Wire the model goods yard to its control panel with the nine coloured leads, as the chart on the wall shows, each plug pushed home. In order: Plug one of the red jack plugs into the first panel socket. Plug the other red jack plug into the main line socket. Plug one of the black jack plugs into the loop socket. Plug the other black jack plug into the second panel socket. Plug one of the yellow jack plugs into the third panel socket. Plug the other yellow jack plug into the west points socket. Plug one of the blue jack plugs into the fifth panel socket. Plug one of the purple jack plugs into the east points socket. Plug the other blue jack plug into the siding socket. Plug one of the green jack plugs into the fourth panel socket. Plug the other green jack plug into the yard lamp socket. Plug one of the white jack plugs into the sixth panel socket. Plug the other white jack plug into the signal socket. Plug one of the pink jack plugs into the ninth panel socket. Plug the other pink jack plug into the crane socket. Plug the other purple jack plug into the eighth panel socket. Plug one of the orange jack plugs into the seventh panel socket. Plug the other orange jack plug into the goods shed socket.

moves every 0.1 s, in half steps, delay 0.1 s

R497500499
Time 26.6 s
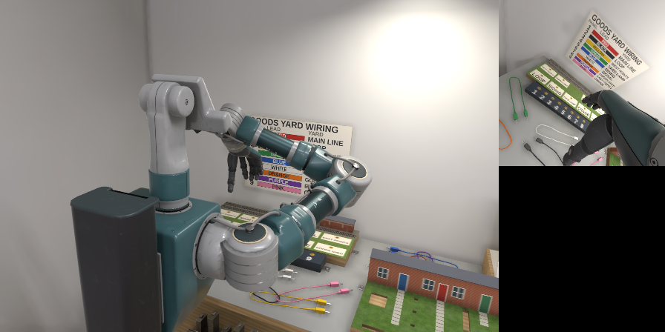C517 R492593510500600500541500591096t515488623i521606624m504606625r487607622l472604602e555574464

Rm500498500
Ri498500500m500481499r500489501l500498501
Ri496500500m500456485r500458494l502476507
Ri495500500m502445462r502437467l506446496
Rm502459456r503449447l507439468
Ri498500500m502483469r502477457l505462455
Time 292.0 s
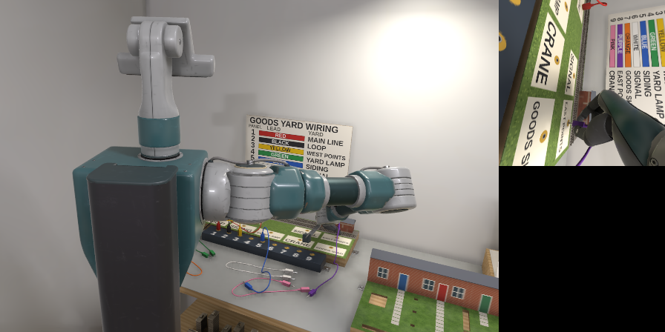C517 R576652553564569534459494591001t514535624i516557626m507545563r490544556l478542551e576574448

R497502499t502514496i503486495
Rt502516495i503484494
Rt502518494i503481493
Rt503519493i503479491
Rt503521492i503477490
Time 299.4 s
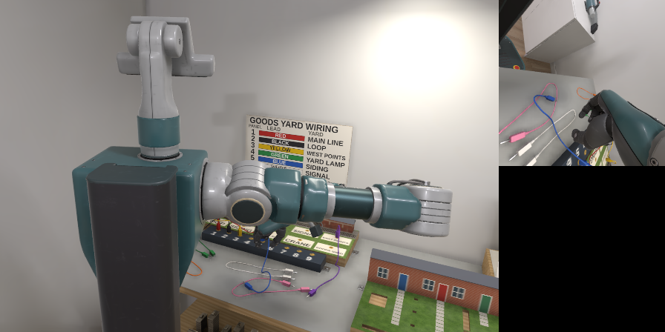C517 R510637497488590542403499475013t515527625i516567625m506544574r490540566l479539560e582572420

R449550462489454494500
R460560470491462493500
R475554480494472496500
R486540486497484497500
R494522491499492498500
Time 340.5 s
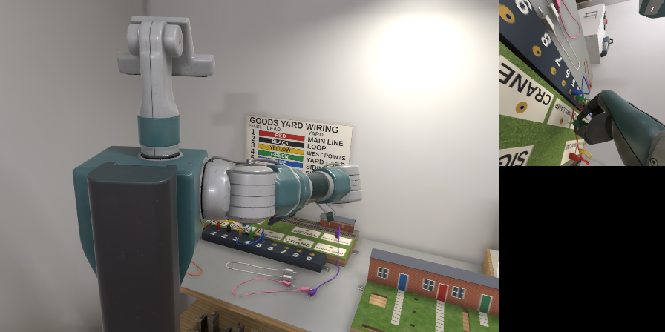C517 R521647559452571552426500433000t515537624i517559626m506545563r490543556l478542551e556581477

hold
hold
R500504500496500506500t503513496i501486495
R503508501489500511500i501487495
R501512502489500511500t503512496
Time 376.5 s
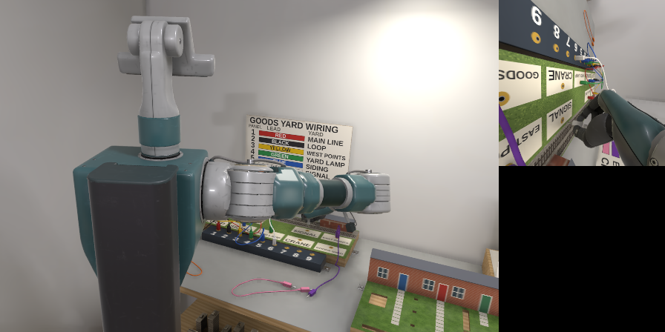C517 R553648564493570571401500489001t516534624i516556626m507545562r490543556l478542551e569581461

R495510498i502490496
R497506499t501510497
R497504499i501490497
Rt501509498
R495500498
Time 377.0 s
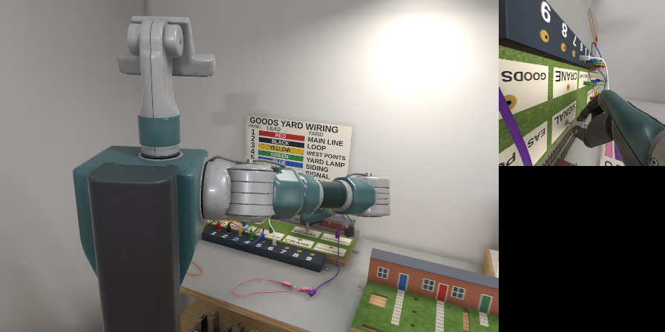C517 R552651564493568573401502489002t516534624i516556625m507545562r490543556l478542551e569582461

R497500497
R500500496
R500500496
hold
R497500499
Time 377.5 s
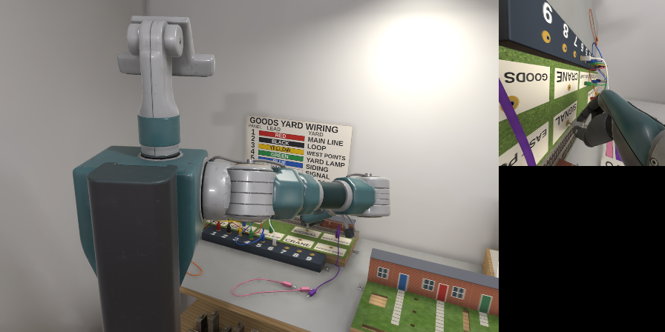C517 R553651564493568573401502489002t516534624i516556626m507545562r490543556l478542551e569582461

hold
hold
hold
hold
hold
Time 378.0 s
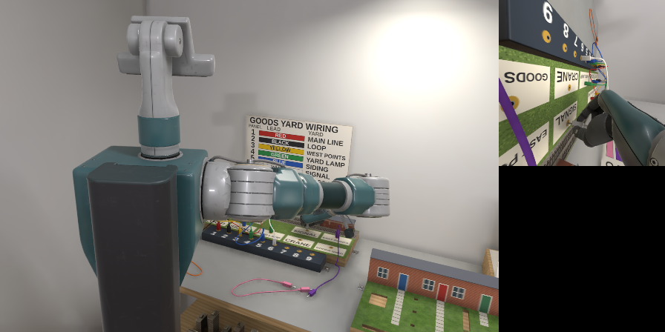C517 R553652564493568573401502489002t516534624i516556626m507545562r490543556l478542551e569583461

R499504498t502510497
R501510497
R501514497t502511496i502489495
R502516499t503514495i503486494
R502518499t503516495i503484494
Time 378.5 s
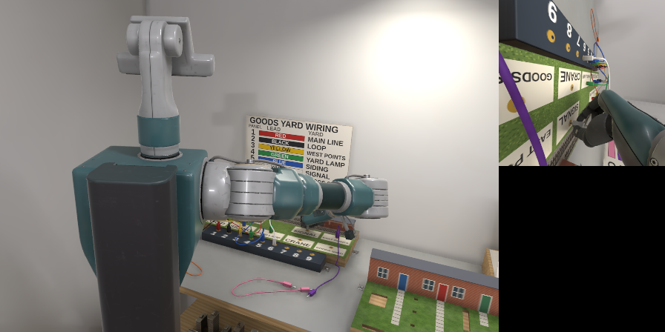C517 R553653564493568573401501489001t516534624i516556625m507545562r490543556l478542551e568584461

R501518497t503517494i503482493
R501516497t504519493i503479491
Rt504521492i504477489
R499510498
Ri503477489
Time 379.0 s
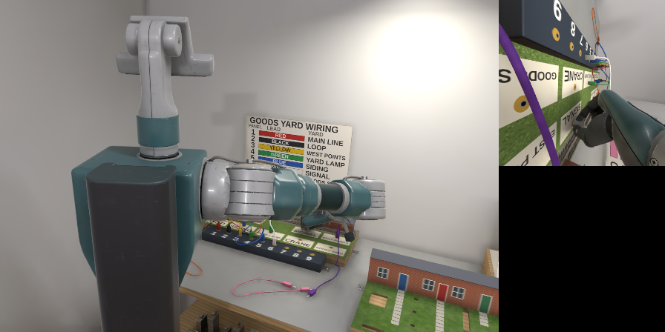C517 R553654564493568573401501489000t516535624i518556625m507545562r490543556l478542551e567585462

hold
hold
R499504498t504516494i503483493
R499500498t501506498i501494498
R499500498t500499500i500501500
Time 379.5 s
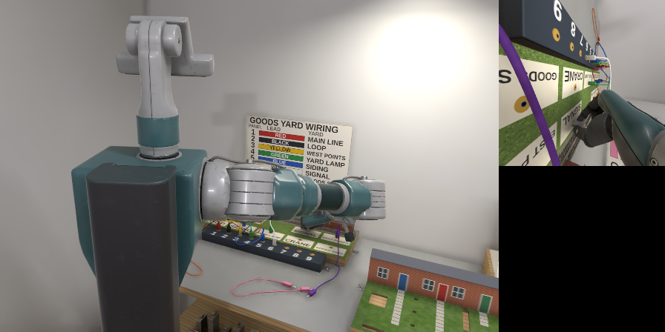C517 R553655564493568573401501489001t516535624i516556625m507545562r490543556l478542551e567585462

Rt500499500i500501500
Rt500498500i500501500
Rt500497500i500501499
Rt500494500i499506499m500500502r500499501l500499501
Ri499508499m500497504r500499502
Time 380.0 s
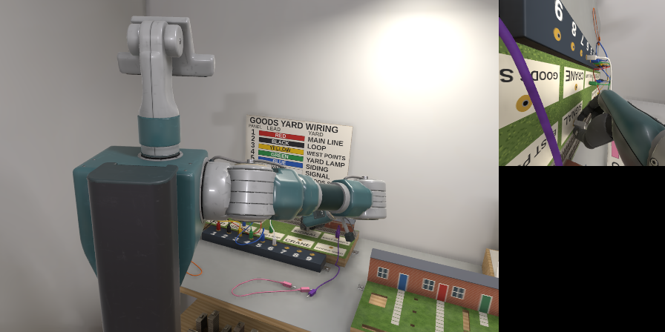C517 R553655564493569572401502489005t515532624i516559625m507545562r490543556l478542551e567585462

Ri499507500m500500505r500498506l501498505
Ri500503501m500498506r500499504l501499503
R497496497t500500501m499500507r500499506l501499506
Rr500499505
R497496497m500501504l500499504
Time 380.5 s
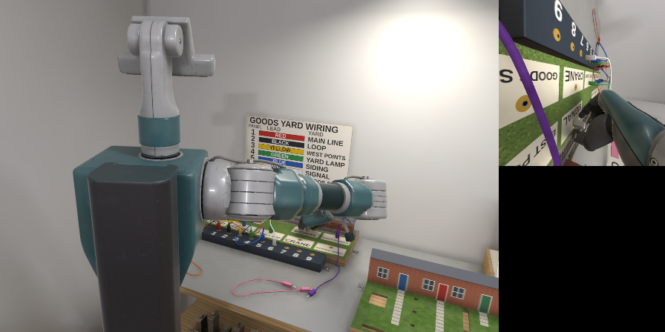C517 R553655564493568573401502489013t515527624i515567626m506542571r490541563l479539557e568585462

hold
Rr500500501
hold
R500494494
R499486486
R500472472
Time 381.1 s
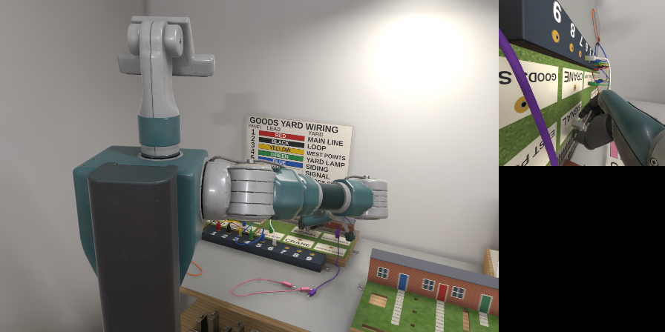C517 R553654563493568573401502489012t515528625i515567626m507543574r490540566l478539560e568584461

R498458458497498499500
R498446445491492499500
R494436440484484498500
R485438441474474495500e510452492
R480448443465468492500
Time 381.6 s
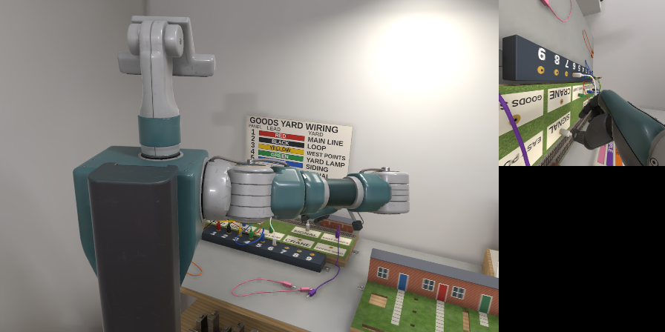C517 R553641551489574566402502481012t515528625i515567626m507543574r490540566l478539560e575575451

R476464445459464488500
R475482443460462486500
R475492443461462483500
R477496440462462480500
R475496441463462476500
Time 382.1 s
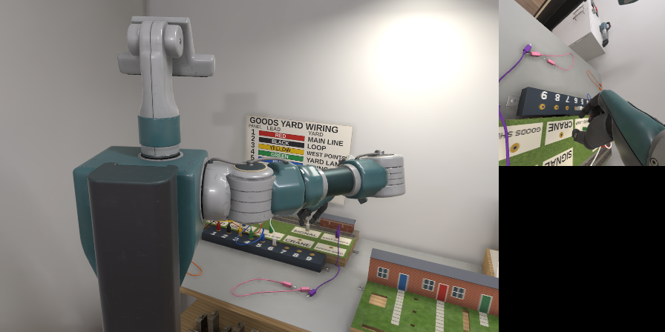C517 R547636535483593532413502450012t515528625i515567626m507543574r490540566l478539560e573567456

R474498439464462475500
R473498442466462473500
R472500440467462470500
R472500440470462469500
R471500438474462467500
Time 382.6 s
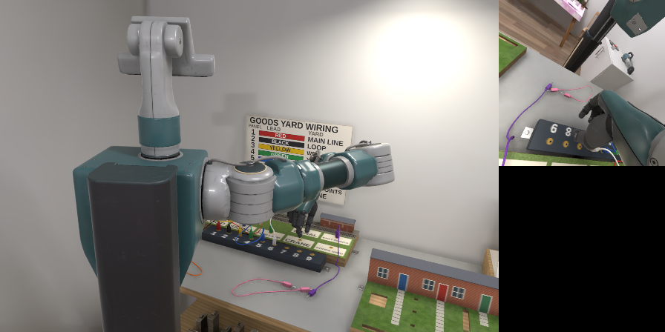C517 R542636518502600500436501423012t515528625i515567626m507543574r490540566l478539560e569563464

R471498438477464464500e482482524
R471498436479464463500e479482528
R471500436481464462500
R472504434483462462500
R473516436487462462500
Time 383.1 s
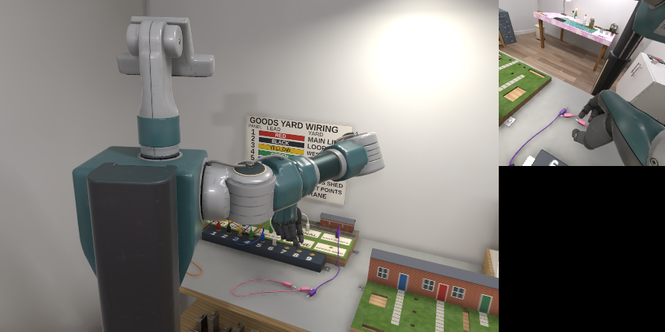C517 R536636501538592488467501406012t515528625i515567626m507543574r490540566l478539560e564559470

R473536437489464461500
R476552445492468462500
R478564455496472467500
R483562468498478477500
R490544480499488487500
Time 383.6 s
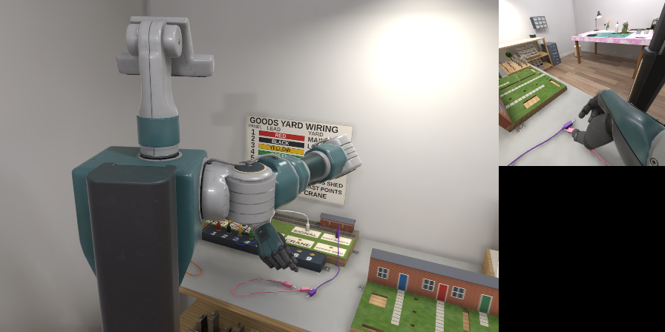C517 R531648487568573498497500400012t515528625i515567626m507543574r490540566l478539560e553565482

R496524489500496496500
R498510494
hold
hold
hold
hold
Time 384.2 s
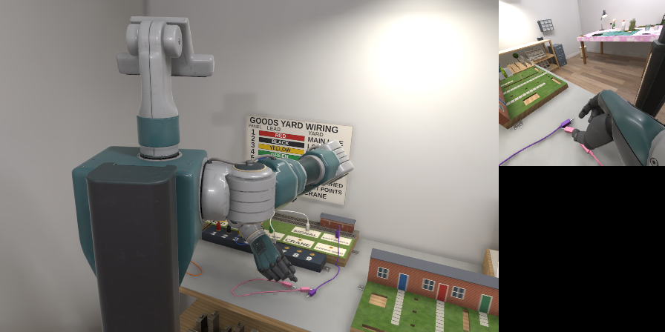C517 R531653485571571500501500400012t515528625i515567626m507543574r490540566l478539560e549569485

hold
R499500498
hold
R499500498
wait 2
R509506501500498500500
R521514505500494500500
R538524509500492500500e505500496
R549528509500490500500e510502492
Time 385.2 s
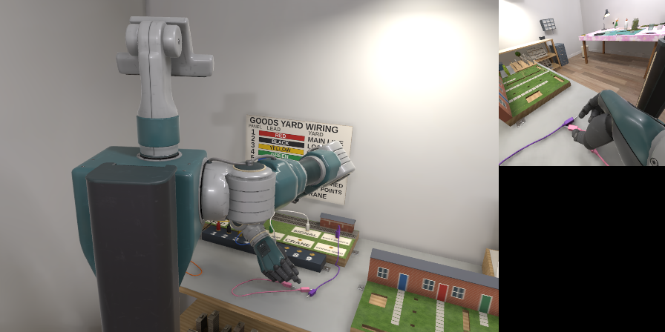C517 R535655486570571502503500400012t515528625i515567626m507543574r490540566l478539560e550570484

R542530509500492500500
R529526504500494500500
R513518501502496499500
R502512499
Ri499500500
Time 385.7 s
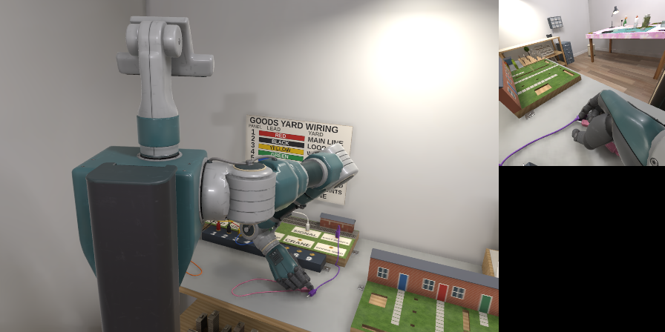C517 R543661488571571506509500400012t515528625i516566625m507543574r490540566l478539560e552571483

hold
hold
R502510493t500494500i497506500
R501510487t500489500i497513500
R502510482t500487500i497520500
R501508480i496524500
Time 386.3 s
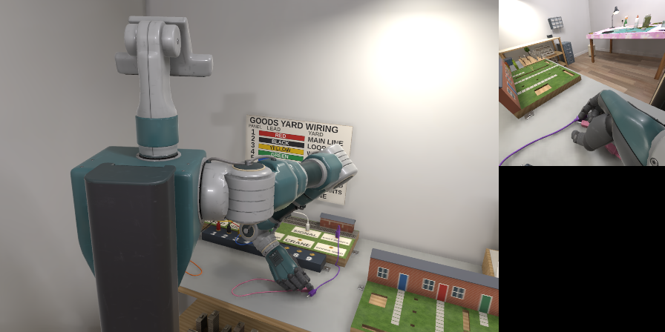C517 R543661487571570506509499400016t515523625i516564624m507543574r490540566l478539560e552572483

R500508483i496527500
Ri496524500
Ri499505500
Ri501492501
Ri502489501
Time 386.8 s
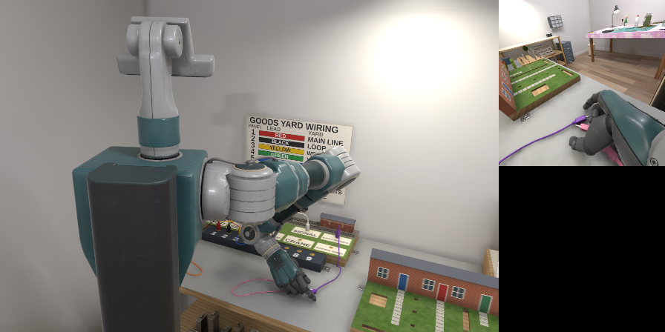C517 R544663485570571506509500400039t515514625i513592624m507543574r490540566l478539560e553572482

Ri502492501
R497496499
R499486498
R499478498
R497482499
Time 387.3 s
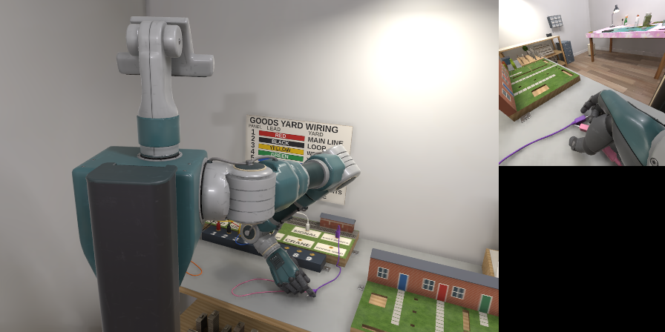C517 R543662485570571506509500400033t515514625i515580625m507543574r490540566l478539560e553572482

R497492499
hold
hold
R486492497500502500500t500503500i500494500
R471484498500506500500t500508500i500489500
R457476500500508500500t500510500i500488500
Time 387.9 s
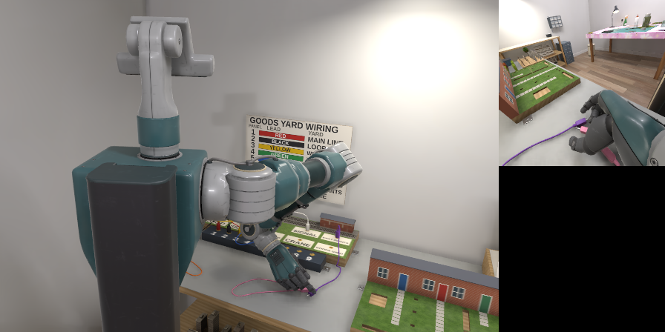C517 R543659485570571506508500400032t515514625i515579626m507543574r490540566l478539560e554570481

R450474498499508498500t500511500i500495500
R454478499499508498500t500504500i500496500
R463484499500508500500i500499500
R480490499t501505498i501491498r500500499l501500499
Rt500503500i499498500r501500500l501500500
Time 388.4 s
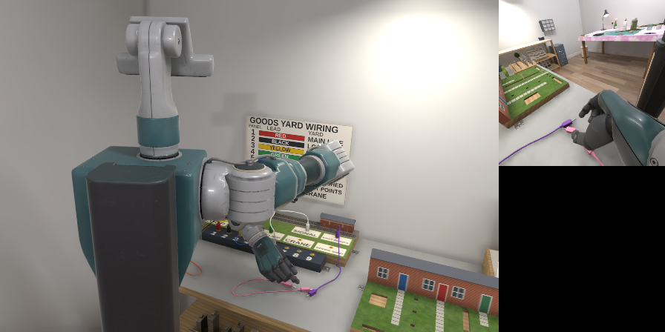C517 R532653485571571501501500400016t515525625i515568626m507543574r490540566l478539560e549569485

Rt500507499i500494499r500500499l501500499
Rt501512497i501490497m500500497r500500497l500501498
Rt500498500i500502500m500500501r500500501l500500501
Rl500500501
R497502499t499492502r500500502
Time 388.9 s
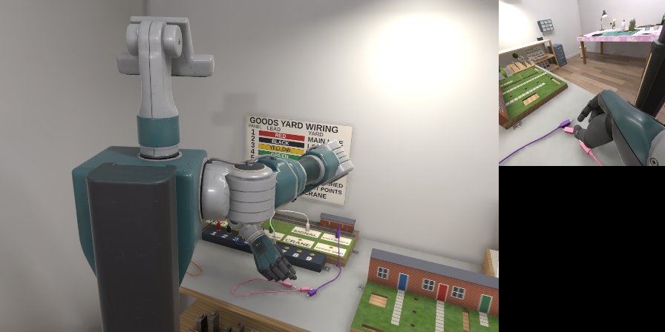C517 R531653485571571500501500400001t516535623i516558623m507543572r490540564l479539558e549569485

R502512499500496500500
R509524496500492500500
R516538496500490500500
R520544496500488500500
R518534497
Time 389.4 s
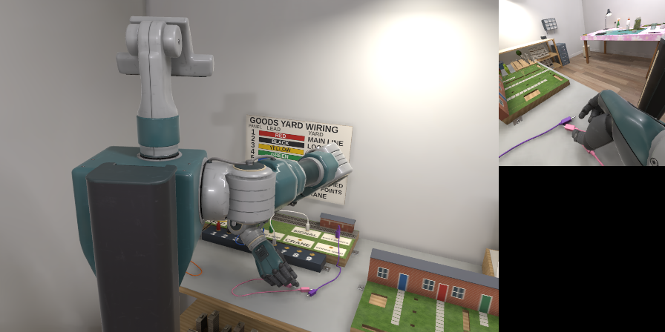C517 R533658485571571503505500400013t515527625i515566625m507543575r490540566l479539559e549572485

R516520498500496500500
R514510499
R514504499
R513500499
R509500501
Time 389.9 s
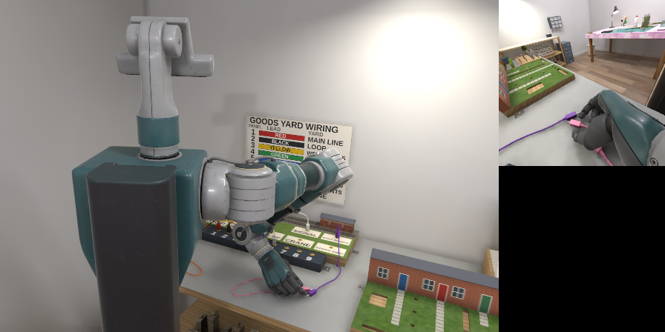C517 R538664485570571506509499400013t515527625i515566625m507543575r490540566l479539559e550575484

R504500500
hold
hold
hold
Rt500506500i500496500
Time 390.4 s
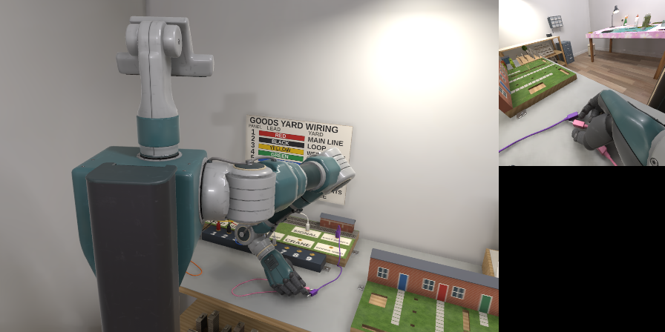C517 R540664485570571506509500400012t515527625i515566625m507543575r490540566l479539559e550574484

hold
R497502499t500506500i500496500
Rt499505500i500496501
Rt499505500i501496501
R499500496t499506500i501495500
